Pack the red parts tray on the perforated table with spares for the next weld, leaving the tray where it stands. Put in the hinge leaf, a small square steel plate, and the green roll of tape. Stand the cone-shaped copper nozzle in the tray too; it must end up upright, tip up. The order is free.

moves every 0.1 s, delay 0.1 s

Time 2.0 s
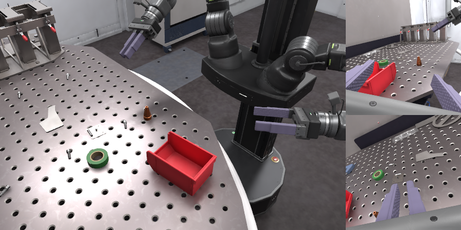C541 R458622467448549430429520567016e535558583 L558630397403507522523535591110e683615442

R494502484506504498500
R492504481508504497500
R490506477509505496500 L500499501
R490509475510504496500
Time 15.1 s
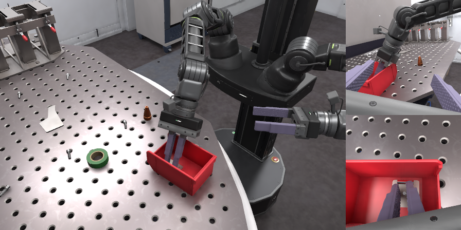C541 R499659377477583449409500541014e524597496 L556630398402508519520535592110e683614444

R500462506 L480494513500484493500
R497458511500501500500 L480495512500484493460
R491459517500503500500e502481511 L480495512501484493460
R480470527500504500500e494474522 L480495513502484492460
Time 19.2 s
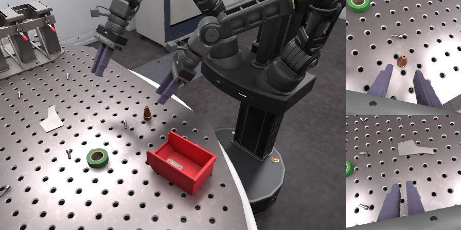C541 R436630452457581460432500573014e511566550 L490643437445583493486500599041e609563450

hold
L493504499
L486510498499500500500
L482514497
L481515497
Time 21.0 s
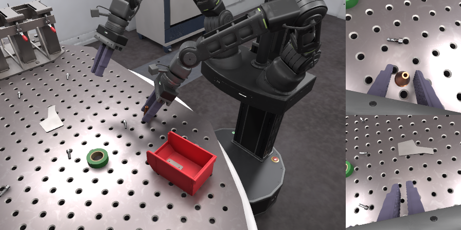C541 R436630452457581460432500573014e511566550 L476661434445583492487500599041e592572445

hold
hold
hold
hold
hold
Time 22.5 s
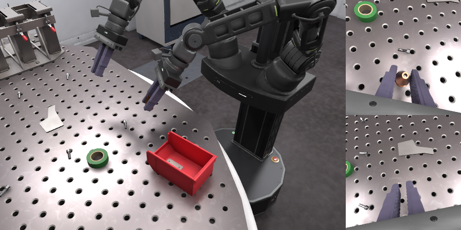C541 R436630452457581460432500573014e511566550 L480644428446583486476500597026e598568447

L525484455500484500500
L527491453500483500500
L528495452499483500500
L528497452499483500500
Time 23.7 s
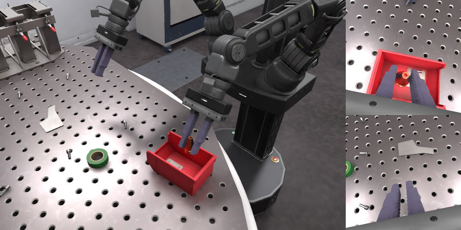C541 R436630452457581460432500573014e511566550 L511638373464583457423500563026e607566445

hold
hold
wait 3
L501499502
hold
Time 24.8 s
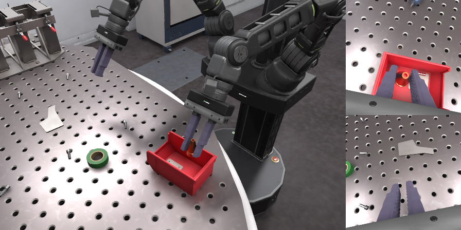C541 R436630452457581460432500573014e511566550 L512638371465583456422500562026e607566445

L498518496
L498526495
L498529497500500500500
L499527498
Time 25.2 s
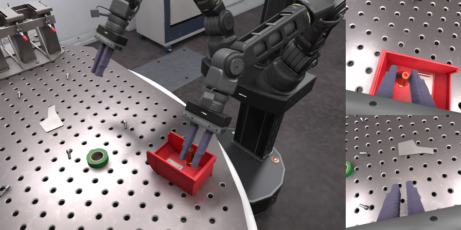C541 R436630452457581460432500573014e511566550 L511647369465583456422500562026e605568443

L500523499
L501519500
L501516501
L501511501
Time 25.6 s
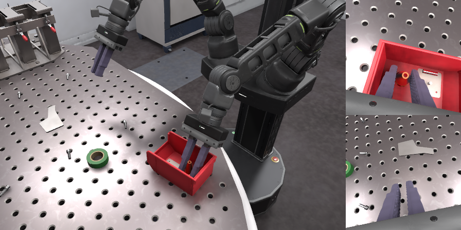C541 R436630452457581460432500573014e511566550 L510657369465583456422500562026e602571441

L501507501
L501503501
hold
hold
L501500501500500499510
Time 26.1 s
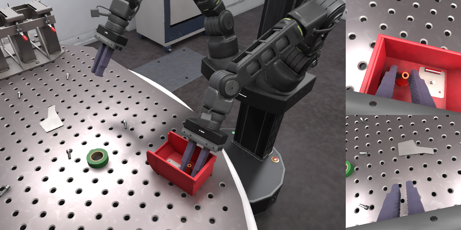C541 R436630452457581460432500573014e511566550 L510660369465583456422500562026e601571440

L501500501500500499506
L500500501500500500500
hold
hold
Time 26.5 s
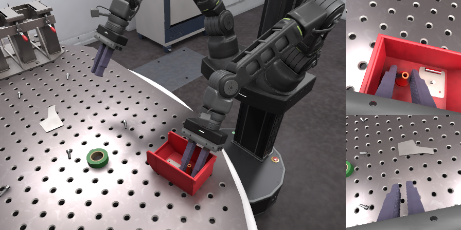C541 R436630452457581460432500573014e511566550 L510660369466583456422500562031e601572440

hold
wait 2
L502489501
L502478502
L503468503
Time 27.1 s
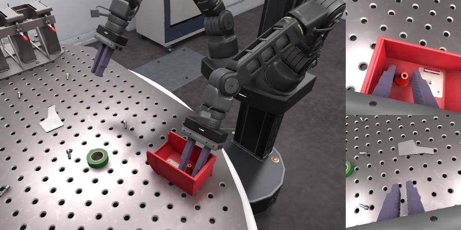C541 R436630452457581460432500573014e511566550 L511657369465583456422500562032e601571441

L501462504
L495458506500501501500
L485460511499503501500
L471475517498506502500
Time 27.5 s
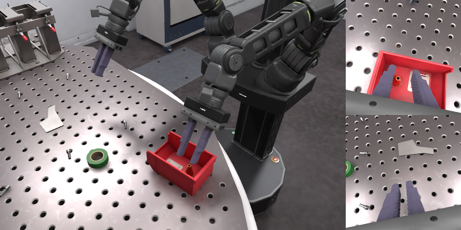C541 R436630452457581460432500573014e511566550 L509641371464582456422500563032e605568443

L458492522498508503500
L452501523497509503500
L451503524497510504500e473509501
L452504524497510504500
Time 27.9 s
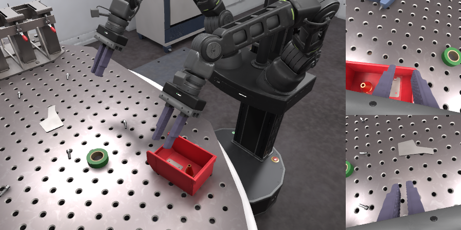C541 R436630452457581460432500573014e511566550 L490637380456580458431499572032e598570443

L452504524496510504500
L453505523496510504500
L455504522497509504500
L461503520498508504500
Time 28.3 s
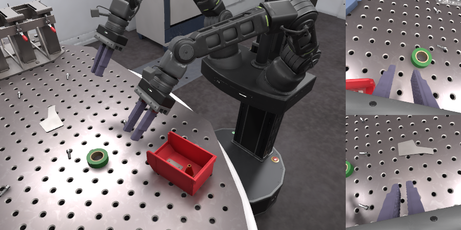C541 R436630452457581460432500573014e511566550 L469640390446575462442500582032e586575444

L466503517498506503500
L474502513498504502500
L481501511499503502500
L491500506
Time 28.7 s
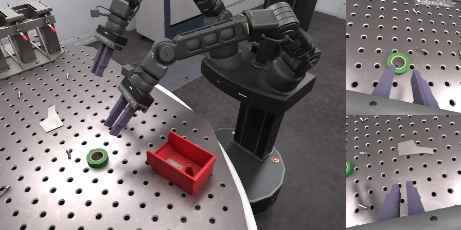C541 R436630452457581460432500573014e511566550 L455641397441573465449500586032e577582445

L498499501
hold
hold
hold
hold
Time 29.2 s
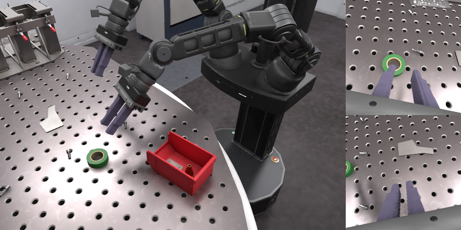C541 R436630452457581460432500573014e511566550 L453642398440572465450500587032e575584445

L502499500
hold
L502499500
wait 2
L495504497500500500497
L488510493500500500497
L483514490
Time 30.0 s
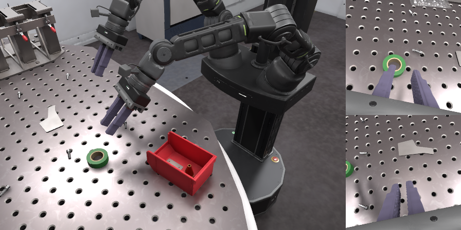C541 R436630452457581460432500573014e511566550 L452642397440572465450500587032e574585445

L482515490
L485516492
L488516493499501501500
L491515495
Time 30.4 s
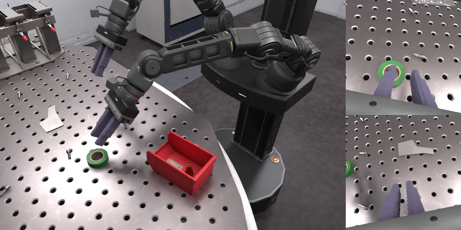C541 R436630452457581460432500573014e511566550 L444649393440573466450500587029e565597444

L494515497
L498512498
L500511500
L501508500
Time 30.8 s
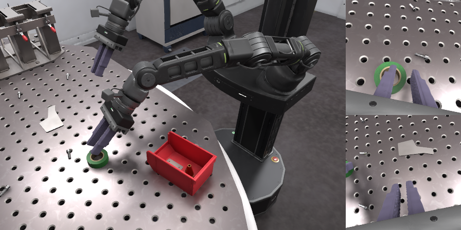C541 R436630452457581460432500573014e511566550 L441656391440572466451500587029e562604444

L501506500
hold
hold
hold
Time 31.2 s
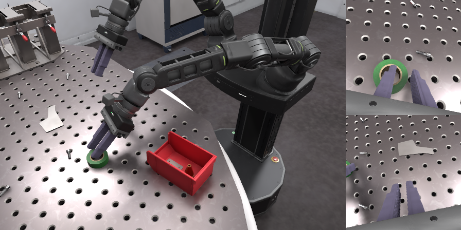C541 R436630452457581460432500573014e511566550 L441659390439572466451500587029e562605444

L501499501500500500480
hold
hold
hold
hold
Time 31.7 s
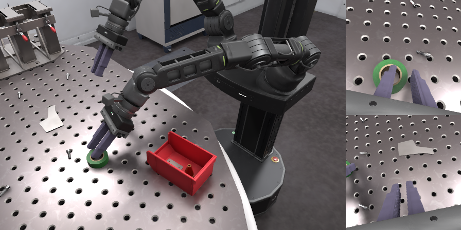C541 R436630452457581460432500573014e511566550 L441659391440572466451500587029e561605444

hold
hold
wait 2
L502499500500500500504
hold
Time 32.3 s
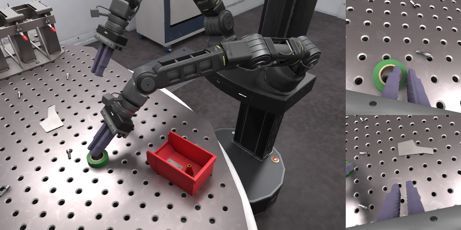C541 R436630452457581460432500573014e511566550 L441659391440572466451500587015e561605444

hold
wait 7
L503492502
L505483503
L509474503500498500500
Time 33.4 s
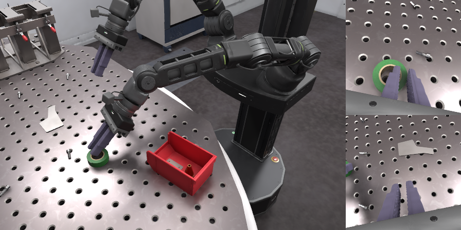C541 R436630452457581460432500573014e511566550 L441657391440572466451500587015e562604444

L513468502501496500500
L522465501501495499500
L532465499501493499500e521464505
L542470497501491498500e527461506
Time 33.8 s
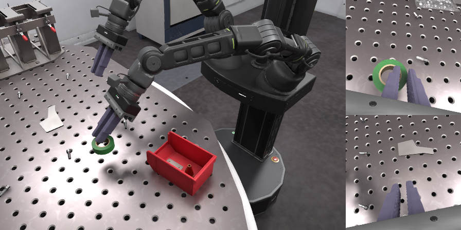C541 R436630452457581460432500573014e511566550 L448644391442572462445500584015e567594444

L548477495502490498500
L551485492502489498500
L553491490502489498500
L552496490501490498500
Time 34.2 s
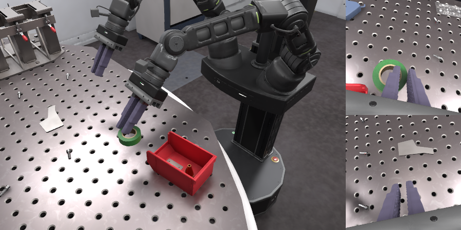C541 R436630452457581460432500573014e511566550 L469635389450574456433499574015e581577447

L550499491501490498500
L545500491501492498500
L539500493501494498500
L530500494501495498500
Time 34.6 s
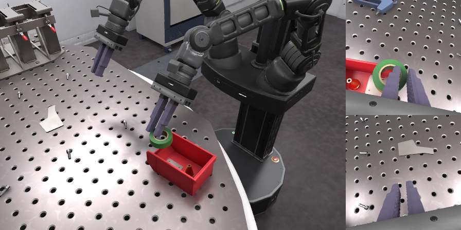C541 R436630452457581460432500573014e511566550 L489634385457576451424499565015e595568449

L522500496501497499500
L513500498
L505499500500499500500
hold
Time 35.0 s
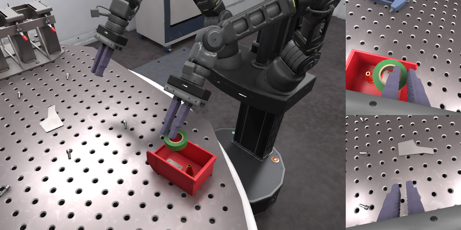C541 R436630452457581460432500573014e511566550 L497634383459576450422499562015e601565450

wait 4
L500499501
hold
hold
hold
L499508498
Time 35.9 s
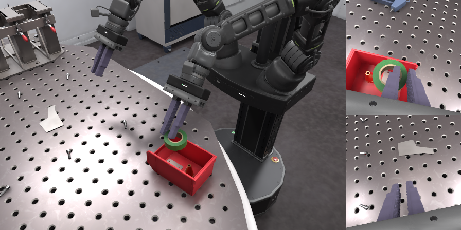C541 R436630452457581460432500573014e511566550 L497634383460577450421499562015e601565450

L497518496
L497525495
L497528497500501500500
L499527499
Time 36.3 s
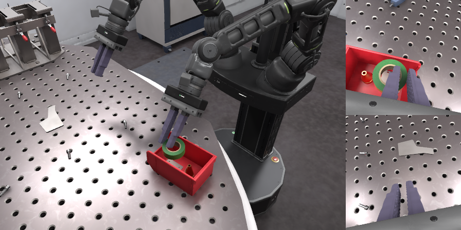C541 R436630452457581460432500573014e511566550 L495643381460577450421500562015e598567448

L500524500
L500519500
L501515500
L501511501
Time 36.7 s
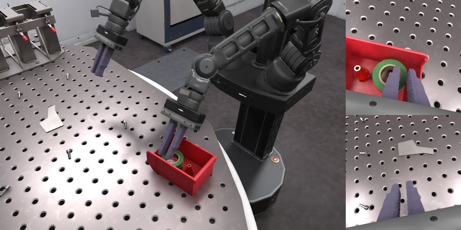C541 R436630452457581460432500573014e511566550 L495653381460577450422500562015e595569447

L501507501
L501503501
hold
L501500501500500499500
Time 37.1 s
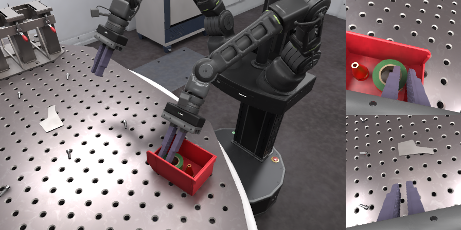C541 R436630452457581460432500573014e511566550 L495656381459576450422500562015e594570447

hold
hold
L501500501500500500510
L501500501500500500509
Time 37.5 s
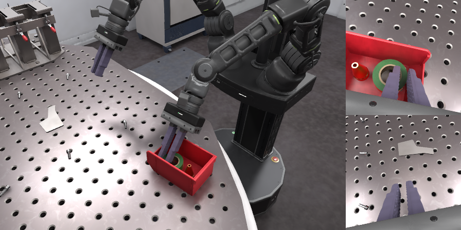C541 R436630452457581460432500573014e511566550 L495656381460577450422500562015e593570447

hold
hold
hold
L501499500
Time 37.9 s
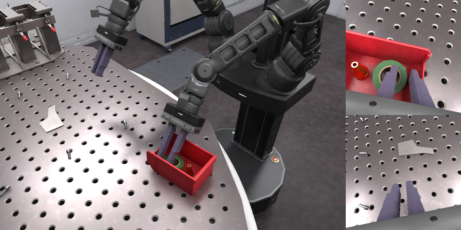C541 R436630452457581460432500573014e511566550 L495656381460577450422501562024e593570447

hold
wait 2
L501491501
L502482502
L503474503
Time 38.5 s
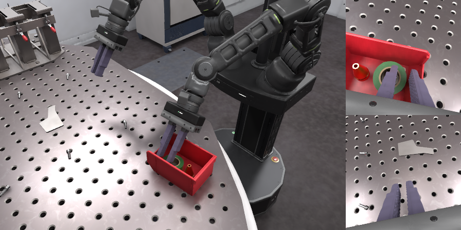C541 R436630452457581460432500573014e511566550 L495654381460577450422500562024e594570447

L504468504
L506463507
L510461511
L516467519
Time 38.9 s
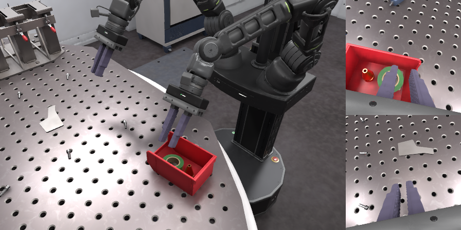C541 R436630452457581460432500573014e511566550 L497640384460577450422500562024e599566449

L521476525
L521483526
L519488524
L516493519
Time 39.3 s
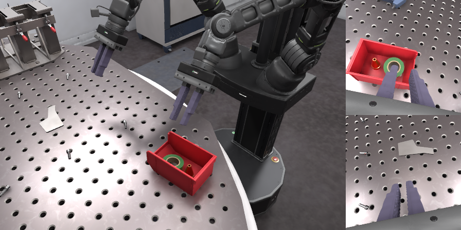C541 R436630452457581460432500573014e511566550 L505630394460576449422500563024e610561454

L512495514
L506497508
hold
L501499500
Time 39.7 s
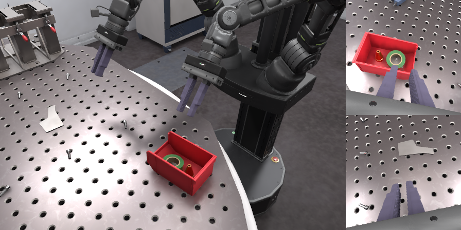C541 R436630452457581460432500573014e511566550 L509628399460576449422500562024e616559458

hold
hold
hold
hold
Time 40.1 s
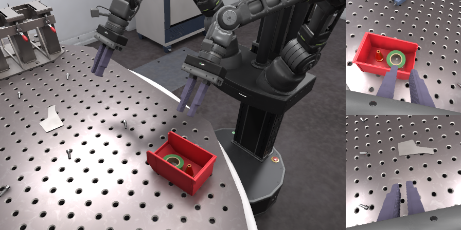C541 R436630452457581460432500573014e511566550 L509628398460577450422500562024e616559457

hold
hold
hold
hold
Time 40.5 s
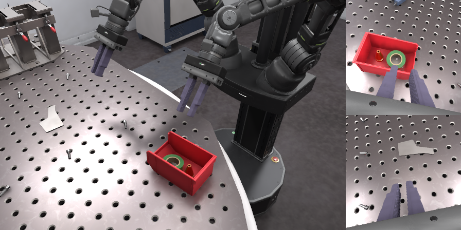C541 R436630452457581460432500573014e511566550 L509628398460577450422500562024e616559457

hold
hold
hold
hold
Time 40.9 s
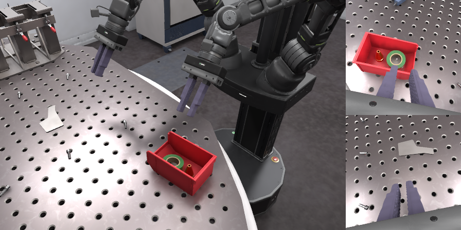C541 R436630452457581460432500573014e511566550 L509628398460577450422500562024e616559457

done
